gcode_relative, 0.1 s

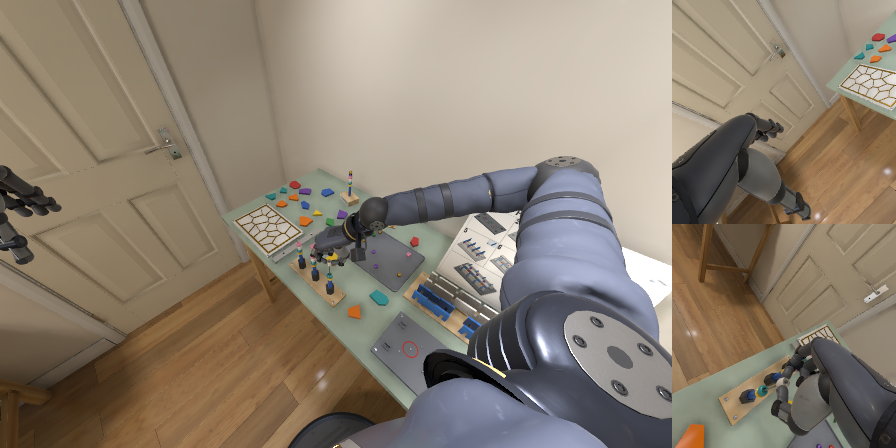R 457 -221 156, 0 0 -100, 71 70 0, 3, tips 18 34 106, 19 58 108, 6 45 64, -10 42 57, -22 41 52. L 549 216 439, 0 0 -100, -100 0 0, 96, tips 15 12 123, 21 -106 124, 4 -106 125, -13 -107 122, -28 -104 102. Base. Head -31 44. Camera 121 -43 670, 62 -37 -69, -51 -86 0

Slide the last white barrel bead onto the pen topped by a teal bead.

T1 G91 G1 X0.0 Y0.2 Z-4.7 A0.0 B0.0 C0.0 S0.0
